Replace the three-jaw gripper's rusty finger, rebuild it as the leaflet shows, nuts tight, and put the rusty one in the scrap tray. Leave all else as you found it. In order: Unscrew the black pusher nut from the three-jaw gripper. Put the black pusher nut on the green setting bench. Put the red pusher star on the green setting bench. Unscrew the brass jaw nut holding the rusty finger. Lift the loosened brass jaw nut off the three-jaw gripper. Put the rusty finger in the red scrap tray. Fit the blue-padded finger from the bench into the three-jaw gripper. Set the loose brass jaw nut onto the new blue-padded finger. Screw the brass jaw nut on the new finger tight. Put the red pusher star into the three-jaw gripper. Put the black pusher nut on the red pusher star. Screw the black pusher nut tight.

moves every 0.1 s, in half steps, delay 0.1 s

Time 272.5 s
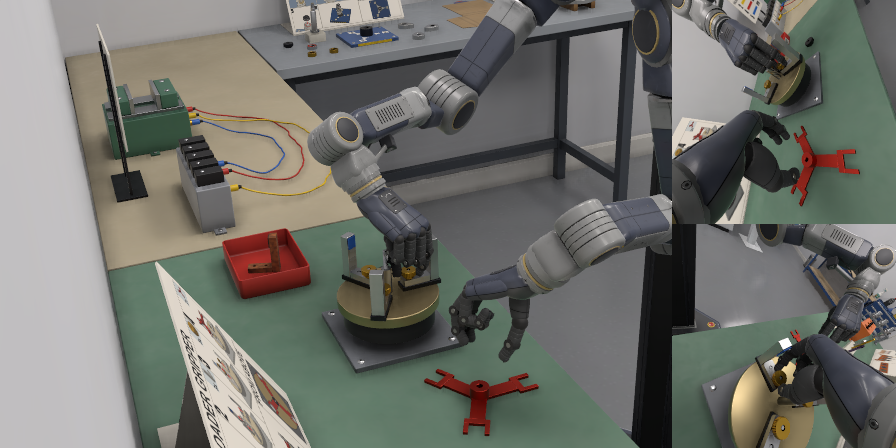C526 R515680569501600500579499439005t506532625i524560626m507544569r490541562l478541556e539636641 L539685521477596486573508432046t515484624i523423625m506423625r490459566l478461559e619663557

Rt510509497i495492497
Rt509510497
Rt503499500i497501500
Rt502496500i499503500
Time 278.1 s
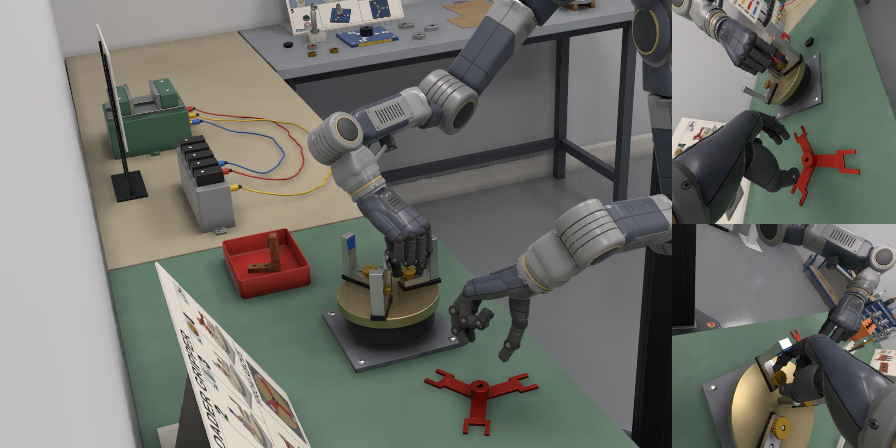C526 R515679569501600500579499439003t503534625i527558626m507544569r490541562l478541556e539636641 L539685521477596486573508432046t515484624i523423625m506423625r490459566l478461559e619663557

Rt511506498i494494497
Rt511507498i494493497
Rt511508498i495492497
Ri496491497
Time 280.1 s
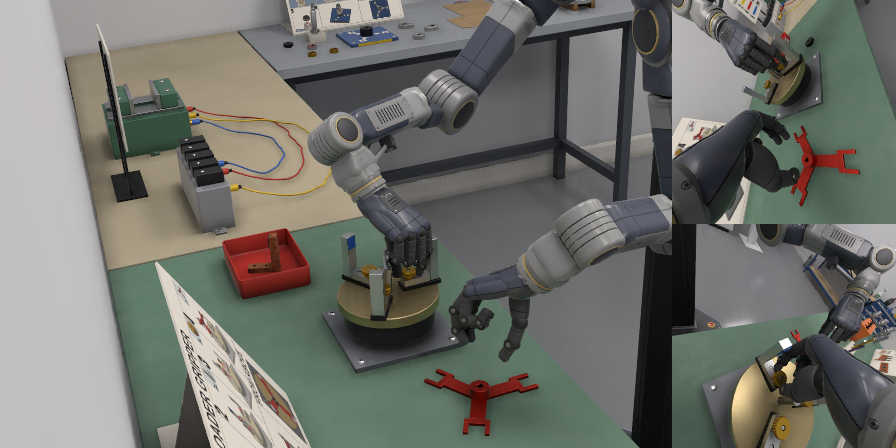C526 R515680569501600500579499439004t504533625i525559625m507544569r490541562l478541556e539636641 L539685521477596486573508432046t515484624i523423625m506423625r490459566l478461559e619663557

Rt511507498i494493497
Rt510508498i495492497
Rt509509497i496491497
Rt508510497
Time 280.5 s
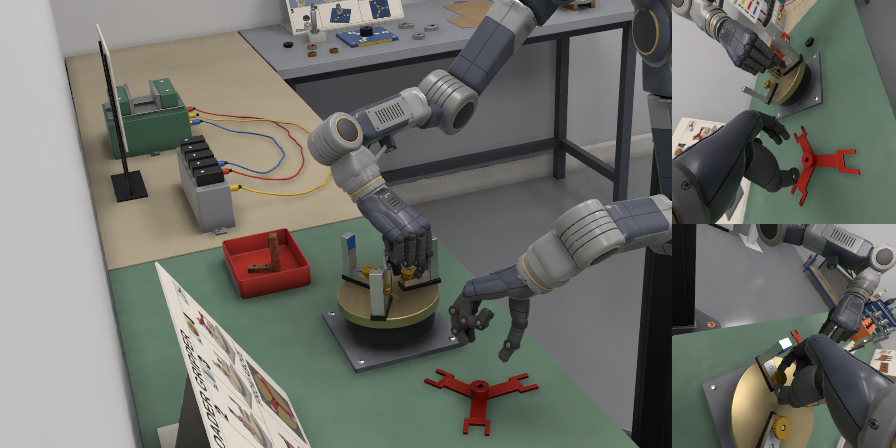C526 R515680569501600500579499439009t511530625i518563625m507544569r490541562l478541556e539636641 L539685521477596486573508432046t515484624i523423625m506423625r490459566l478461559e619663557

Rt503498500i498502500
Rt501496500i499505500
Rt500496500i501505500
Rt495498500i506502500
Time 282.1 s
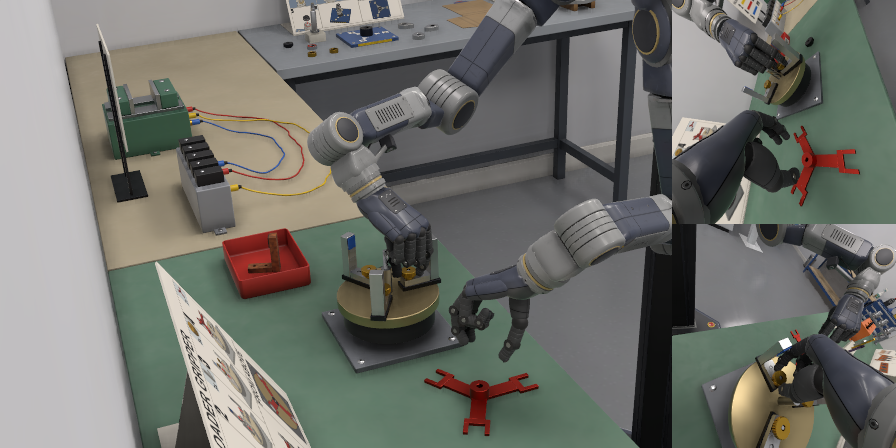C526 R515680569501600500579499439004t505533625i525560626m507544569r490541562l478541556e539636641 L539685521477596486573508432046t515484624i523423625m506423625r490459566l478461559e619663557

Rt511507498i494492497
Rt511508498i495491497
Ri497491497
Rt505499500i498501500
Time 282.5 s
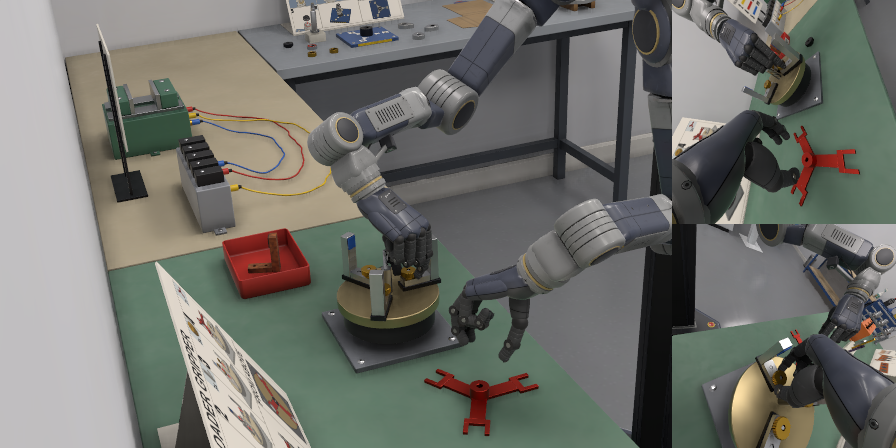C526 R515680569501600500580499439009t512530625i517563626m507544569r490541562l478541556e539636641 L539685521477596486573508432046t515484624i523423625m506423625r490459566l478461559e619663557

Rt503496500i499504500
Rt502495500i500504500
Rt497497499i503503499
R502498501t491500500i508500500
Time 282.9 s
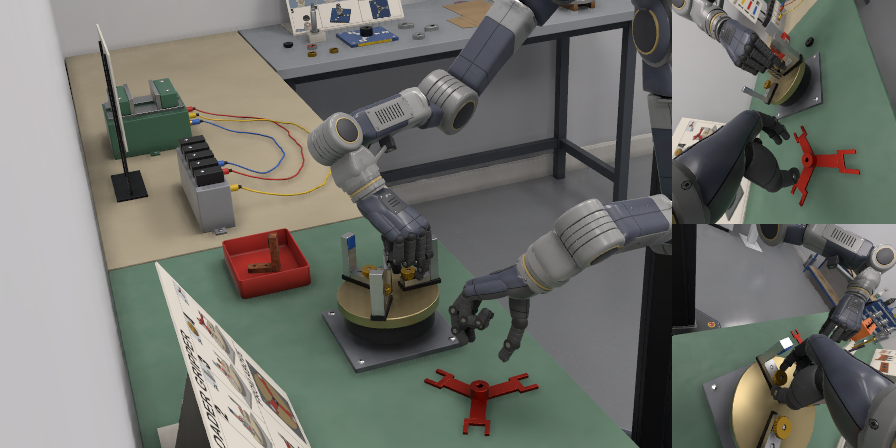C526 R515680569501600500579499439015t515525625i516567626m507544569r490541562l478541556e539636641 L539685521477596486573508432046t515484624i523423625m506423625r490459566l478461559e619663557

Rt486505500i512496500
Rt486507500i512493500
Rt493508499i507492499
Rt502509499i500491498
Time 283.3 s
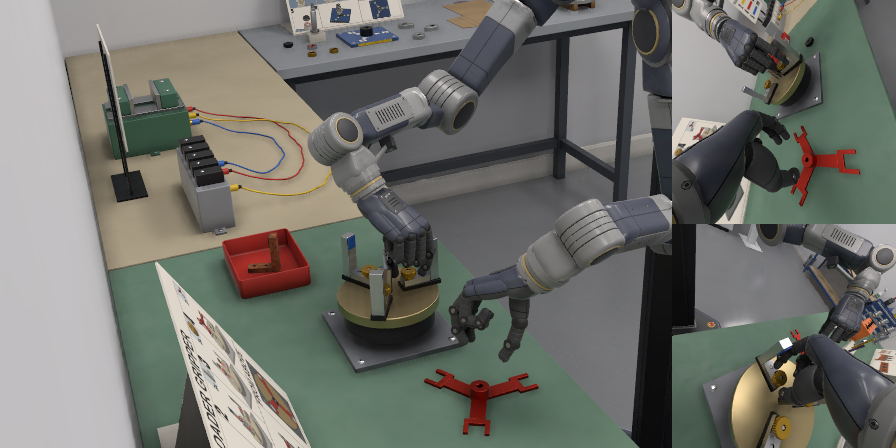C526 R515680569501600500579499439009t500530625i529562626m507544569r490541562l478541556e539636641 L539685521477596486573508432046t515484624i523423625m506423625r490459566l478461559e619663557

Rt506510499i495490498
Rt507510499i494490498
Rt508506500i495493498
Rt509505500
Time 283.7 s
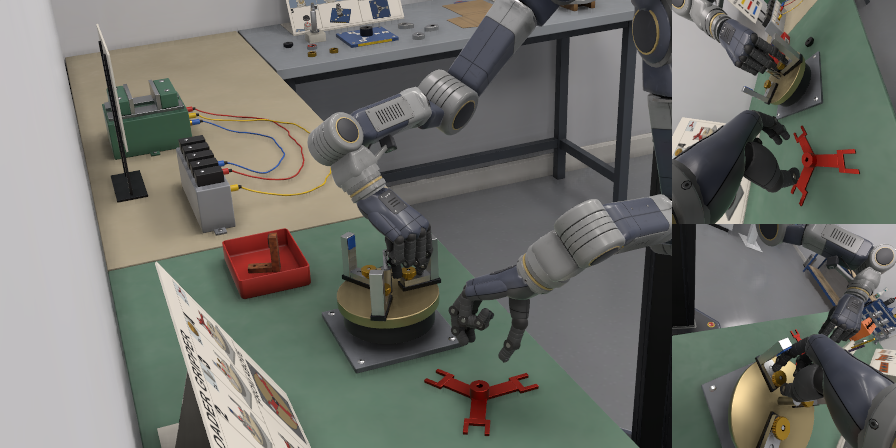C526 R515680569501600500579499439001t501535624i528558626m507544569r490541562l478541556e539636641 L539685521477596486573508432046t515484624i523423625m506423625r490459566l478461559e619663557

Rt510505499i495494497
Rt511505498i495494497
Rt511506498i494494497
Rt511507498i494493497
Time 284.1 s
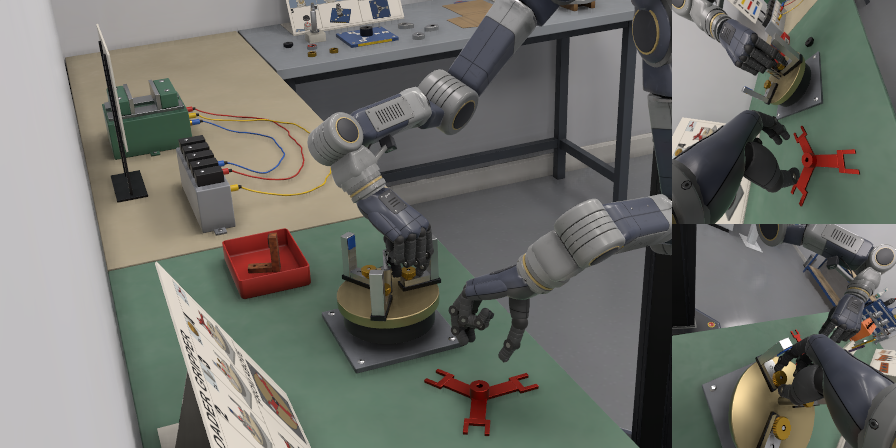C526 R515680569501600500579499439005t505532624i524560625m507544569r490541562l478541556e539636641 L539685521477596486573508432046t515484624i523423625m506423625r490459566l478461559e619663557

Rt511508498i494492497
Ri495492497
Rt510510497
Rt505506498i499494498
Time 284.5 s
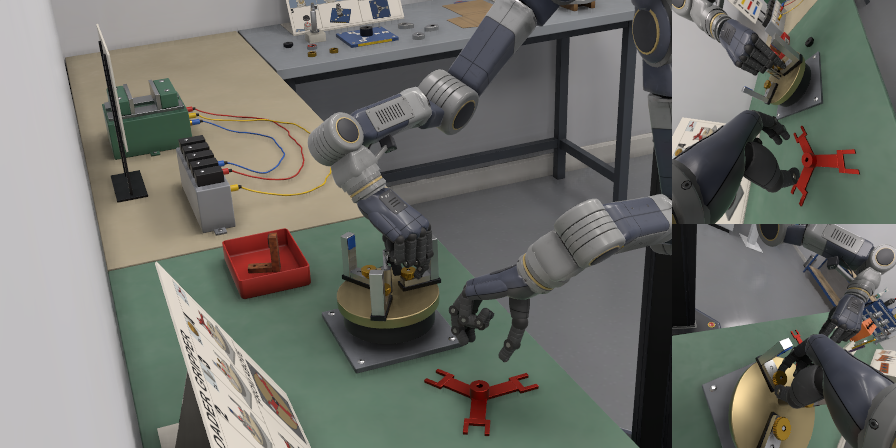C526 R515680569501600500580499439009t511529625i516563625m507544569r490541562l478541556e539636641 L539685521477596486573508432046t515484624i523423625m506423625r490459566l478461559e619663557

Rt504499500i500501500
Rt503495500i500505500
L503498503
hold
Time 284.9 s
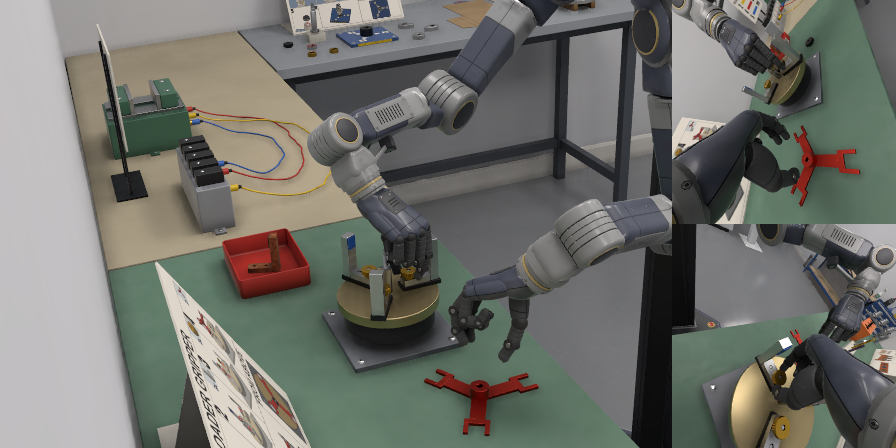C526 R515680569501600500579499439014t514526624i515566625m507544569r490541562l478541556e539636641 L539685521477596486573508432046t515484624i523423625m506423625r490459566l478461559e619663557

hold
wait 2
Rm500499503r500500502l500500501
Ri500501500m499499504l500500502
Rm499499504
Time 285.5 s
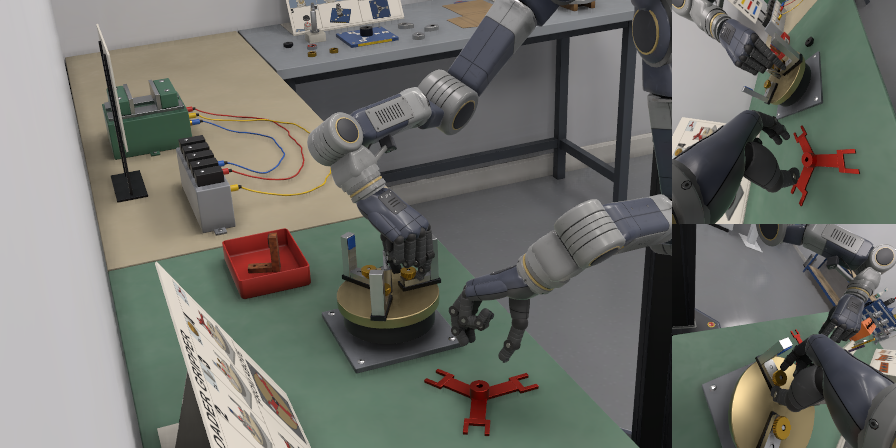C526 R515680569501600500579499439016t515525624i515568625m507544570r490541563l478541556e539636641 L539685521477596486573508432046t515484624i523423625m506423625r490459566l478461559e619663557

Rt500505500i500495500m499500503r500499503l501498503
Ri500495500
Ri500495500
Rt500499500i500495500
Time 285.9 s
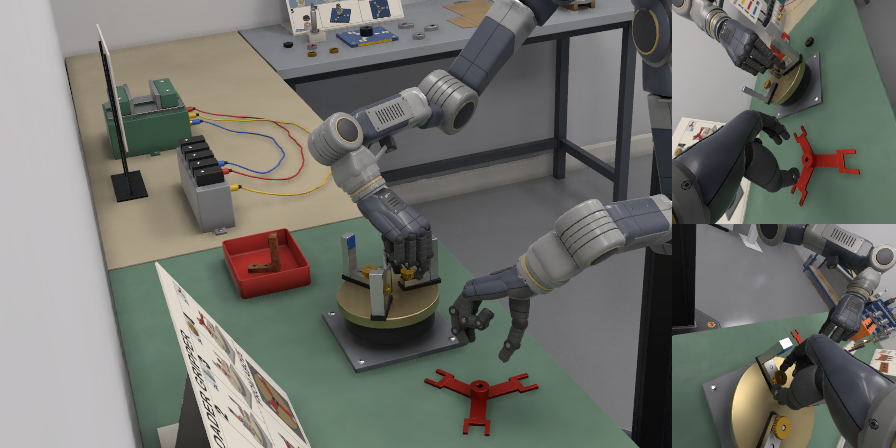C526 R515680569501600500579499439011t515528625i515565626m506543574r490540566l479539560e539636641 L539685521477596486573508432046t515484624i523423625m506423625r490459566l478461559e619663557

Rt500502499i500497499
Rt501507498i501493498m500500498r500500498l500501498
Rt501510498i501492498m500500497r500500497l501500497
Ri501493498l501500497
Ri501492498m500500497r500500497l501500497
Rm500500497r500500497
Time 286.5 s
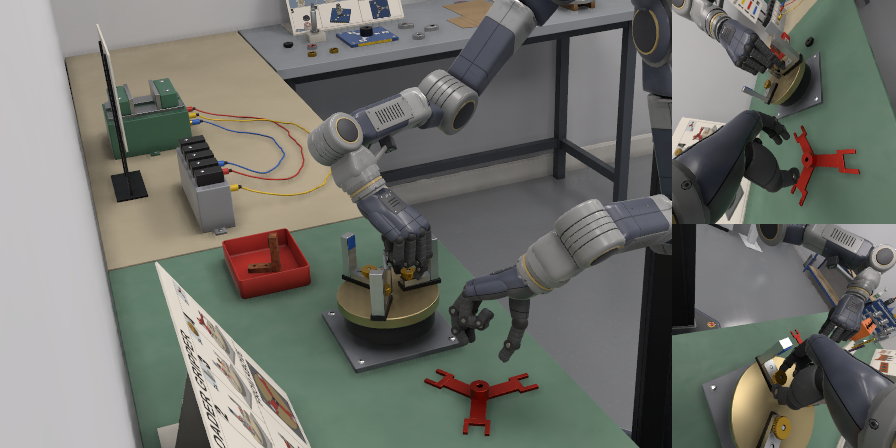C526 R515680569501600500579499439010t515529624i515564625m506544571r490540563l479539557e539636641 L539685521477596486573508432046t515484624i523423625m506423625r490459566l478461559e619663557

Rt500508498m500500497l500500498
Rm500500497r500500497l500500498
hold
Rm500500497r500500497l500501498
hold
Rm500500497r499501498l500501498
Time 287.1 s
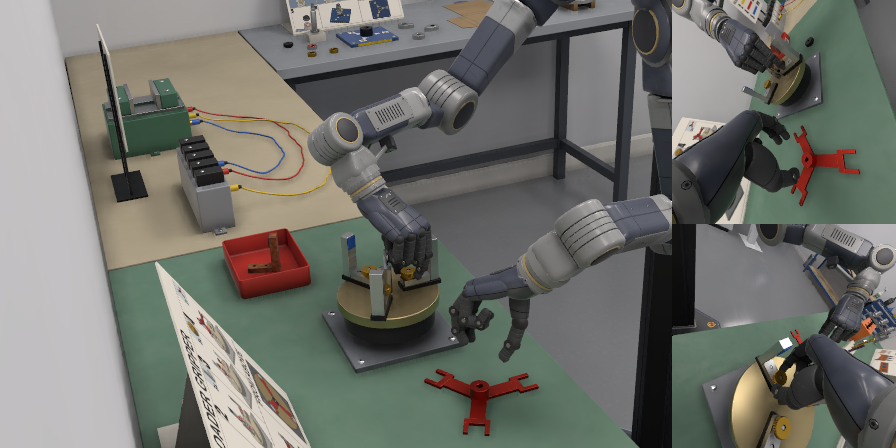C526 R515680569501600500579499439010t515529624i515563625m506544566r491540558l479540553e539636641 L539685521477596486573508432046t515484624i523423625m506423625r490459566l478461559e619663557

hold
hold
Rm500501499r500501499l500501499
hold
hold
Rr500502499
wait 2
Rt501504499i501496499m500500501r500499501l500500501
Rt500496500i500504500m500500502r500498502l500499502
Rt498495500i501505500m500500503r500498503
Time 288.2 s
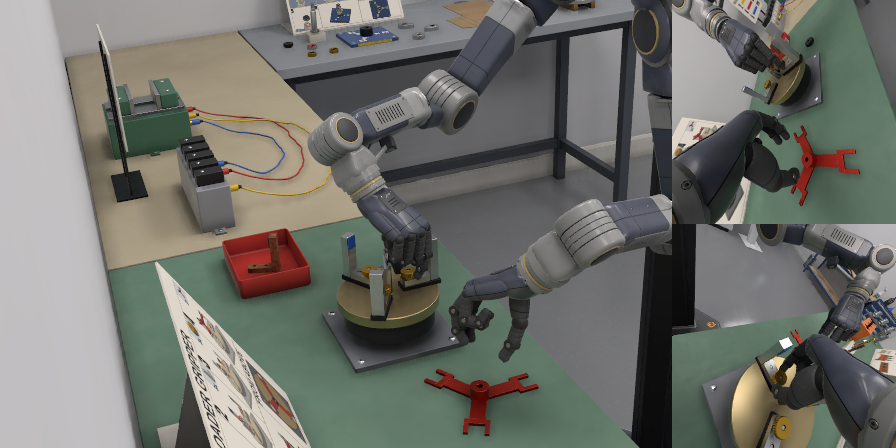C526 R515680569501600500579499439011t515528624i516564625m506545564r490542556l478541551e539636641 L539685521477596486573508432046t515484624i523423625m506423625r490459566l478461559e619663557

Rt493497500i506503500m500500503r500499503l501499502
Rt488502500i512498500l501500502
Rt486507500i514494500m500500502r500500502
Rt490508500i509492500
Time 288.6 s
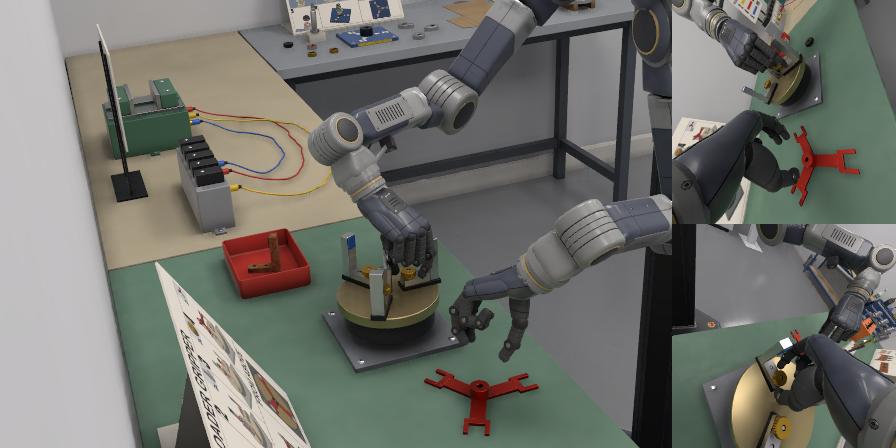C526 R515680569501600500579499439015t506526624i525566626m506545567r490541560l479540554e539636641 L539685521477596486573508432046t515484624i523423625m506423625r490459566l478461559e619663557

Rt498509500i502492499m500500502r500500501l500500501
Rt504510499i496490498r500500501
Rt507510499i494490498
Rt508505499i495493498r500500501
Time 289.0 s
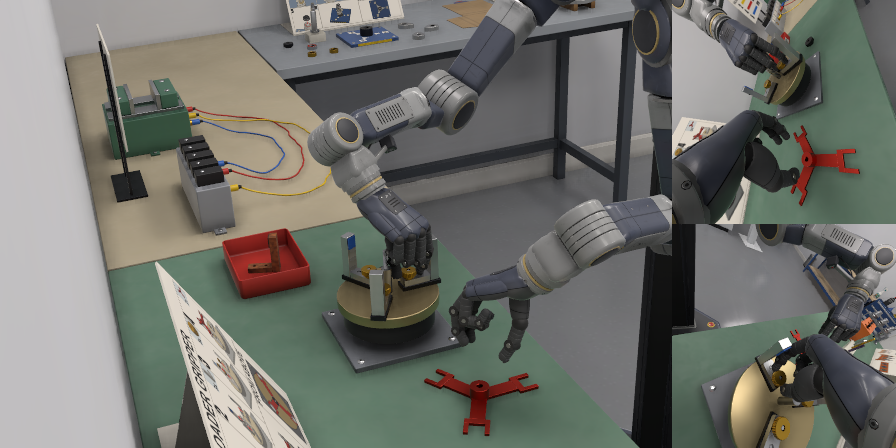C526 R515680569501600500579499439001t502535624i529557625m506545569r490541561l478540555e539636641 L539685521477596486573508432046t515484624i523423625m506423625r490459566l478461559e619663557

Ri496494498
Rt509504499i495494497m500500501l500500501
Rt511504499
Rt512505499i494495497
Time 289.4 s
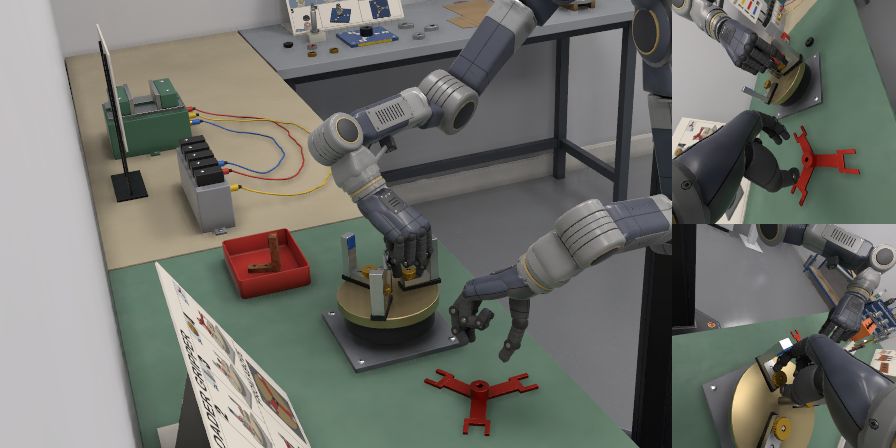C526 R515680569501600500579499439002t502534624i526558626m506545569r490541562l478540555e539636641 L539685521477596486573508432046t515484624i523423625m506423625r490459566l478461559e619663557

Rt513505498i494494497
Rt513507498i493493497
Rt513508498
Ri497491498
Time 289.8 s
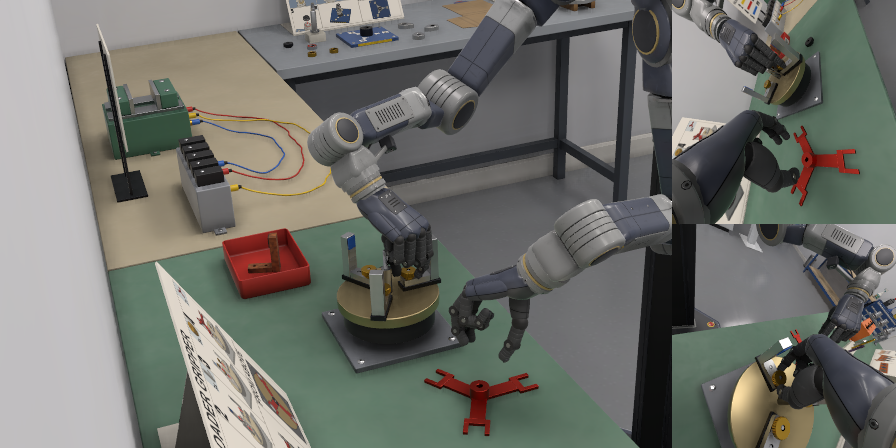C526 R515680569500600499580499439008t508531624i518562625m506545570r490541562l478540556e539636641 L539685521477596486573508432046t515484624i523423625m506423625r490459566l478461559e619663557

Rt509497500i498502500r500500501
Rt508494500i499505500
Rt506494500i499506500
Rt497497500i504503500
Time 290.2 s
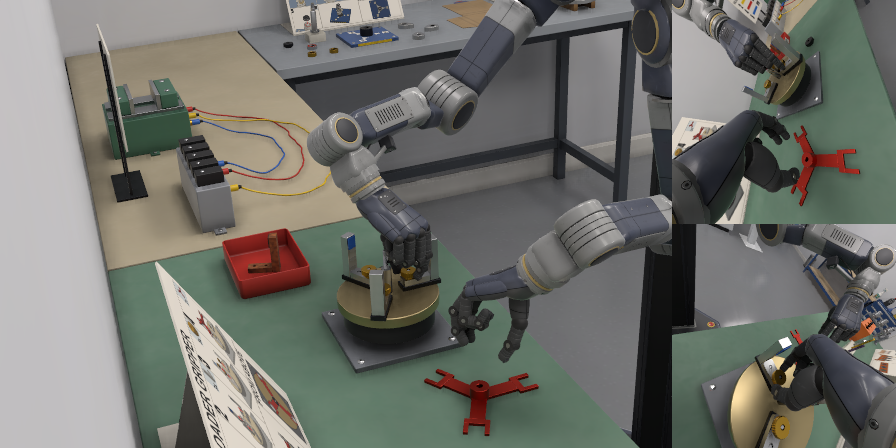C526 R515680569501600500579499439014t516526624i515566625m506545570r490541563l478540556e539636641 L539685521477596486573508432046t515484624i523423625m506423625r490459566l478461559e619663557

Rt489501500i510500500
Rt484505500i514495500
Rt486507500i513493500
Rt494508500i506492499
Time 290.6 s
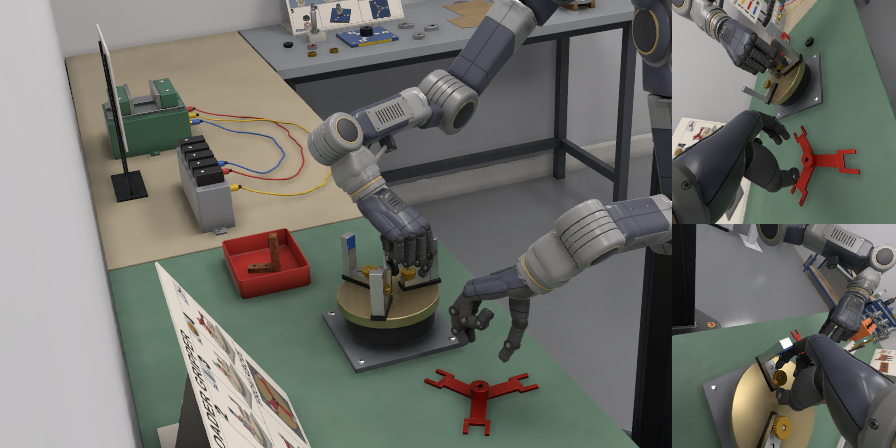C526 R515680569501600500579499439014t506526624i525566626m506545570r490541563l478540556e539636641 L539685521477596486573508432046t515484624i523423625m506423625r490459566l478461559e619663557

Rt502510500i498491499
Rt506511499i494489497
Rt508507500
Ri496493498
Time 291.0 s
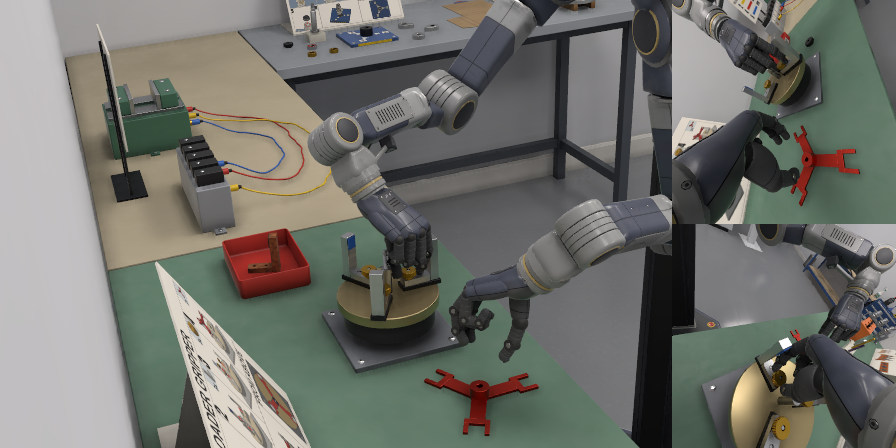C526 R515680569501600500579499439001t502535624i529558625m506545570r490541563l478540556e539636641 L539685521477596486573508432046t515484624i523423625m506423625r490459566l478461559e619663557

Rt508505499i496494498
Rt508505499
Rt509505499i495494498
Rt510505499i495494497
Ri495494497
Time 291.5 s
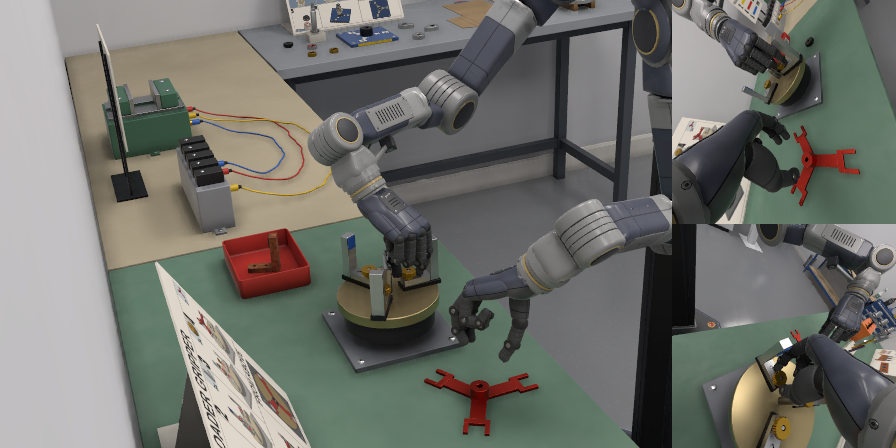C526 R515680569501600500580499439004t504533624i525559626m506545570r490541563l478540556e539636641 L539685521477596486573508432046t515484624i523423625m506423625r490459566l478461559e619663557

Rt510506498i495494497
Rt510507498
Rt508508498
Rt505503499i500496498
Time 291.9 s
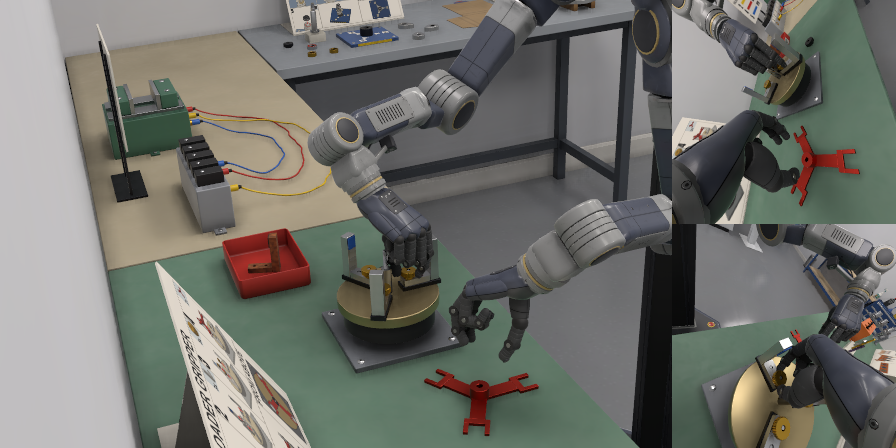C526 R515680569500600500580499439007t507531624i520562625m506545570r490541563l478540556e539636641 L539685521477596486573508432046t515484624i523423625m506423625r490459566l478461559e619663557

Rt502497500i501502499
Rt502494500i502505500
Ri500505501
Rt504496501i498504501
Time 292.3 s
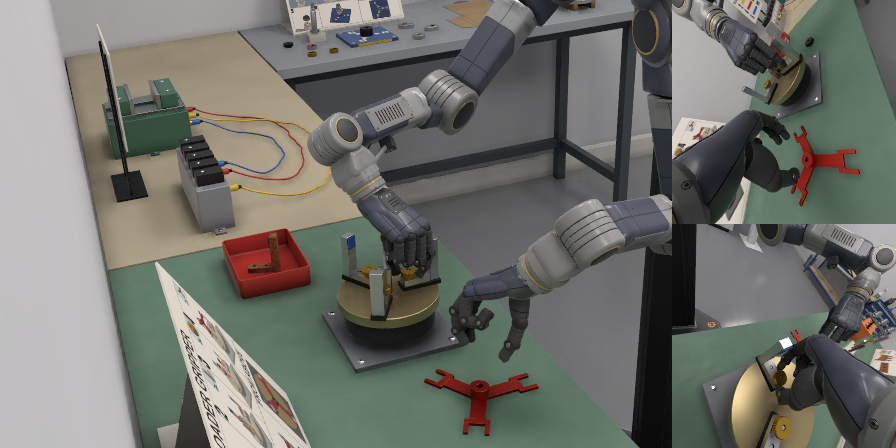C526 R515680569501600500579499439013t508527624i522565625m506545570r490541563l478540556e539636641 L539685521477596486573508432046t515484624i523423625m506423625r490459566l478461559e619663557

Rt505498500i495502500
Rt506499500i495501499
Rt499500500i501500500
Rt501500500i499501500m500499503r500500502l500500501
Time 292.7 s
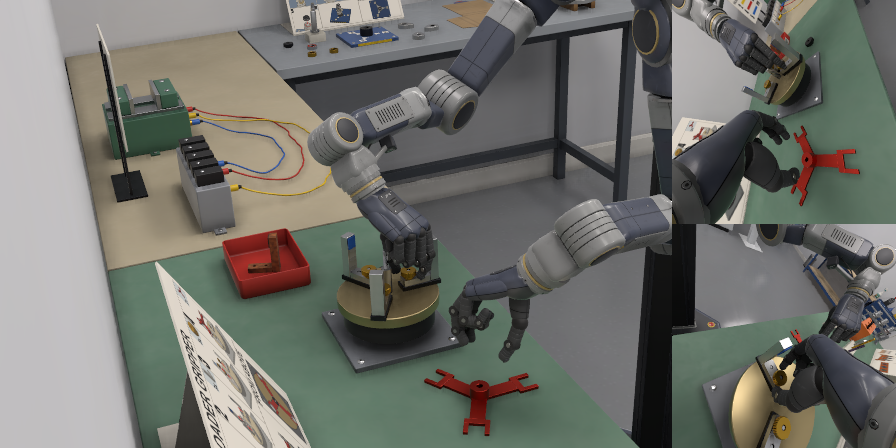C526 R515680569501600500579499439017t514525624i517568625m506545570r490541563l478540556e539636641 L539685521477596486573508432046t515484624i523423625m506423625r490459566l478461559e619663557

Rt501500500i498501500m500499504l500500502
Rt503498500i497503500m500499504
Ri498502500m500500502r500500502 L498506501501500498500
Rl500500501 L496516499505500490500
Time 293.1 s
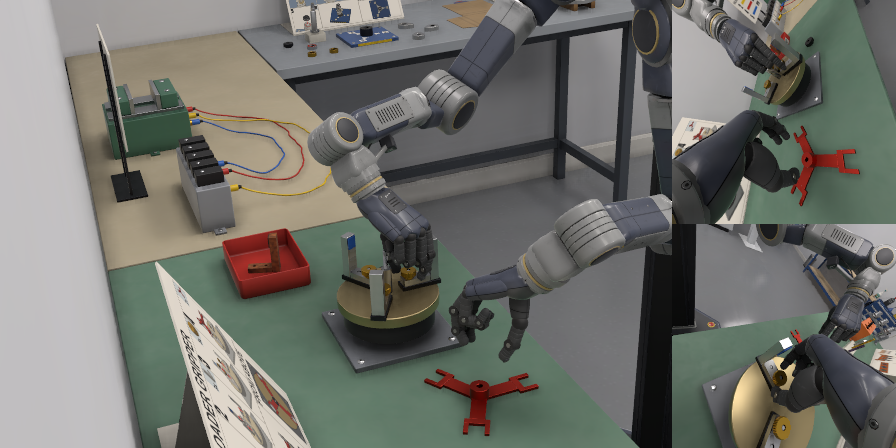C526 R515680569501600500579499439018t515524624i516570625m506543574r490541565l478540558e539636641 L539685521477596487573508432046t515484624i523423625m506423625r490459566l478461559e619663557

Rt500499500l501499502 L493526496511500482500
Rt500498500i500502500 L490532495514498477500
R501488502t500495500i500505500 L488532493514498477500
R501470504 L490530495511498480500
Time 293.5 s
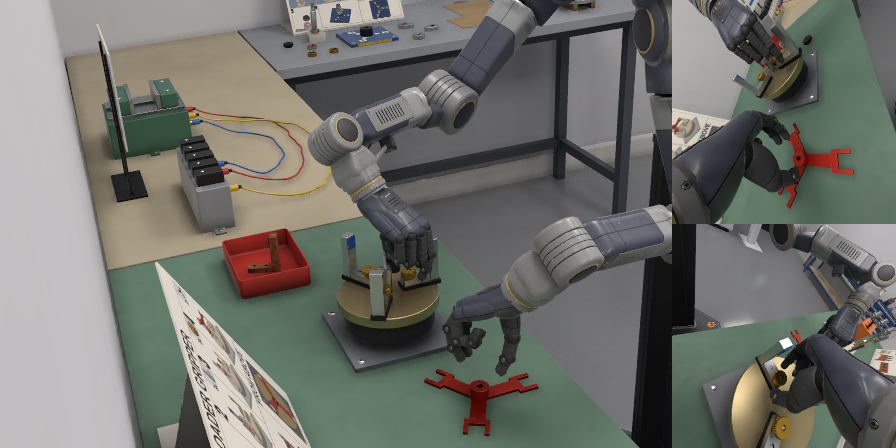C526 R515680569501600500579499439021t515522624i515572625m506544574r490541566l479539560e539636641 L537691520491599495574503433046t515484624i524423625m506423625r490459566l478461559e620661546

R501458504 L496528499507500488500
R503456503 L499528502505500494500
R503454503 L501528504
R502454501 L502530501
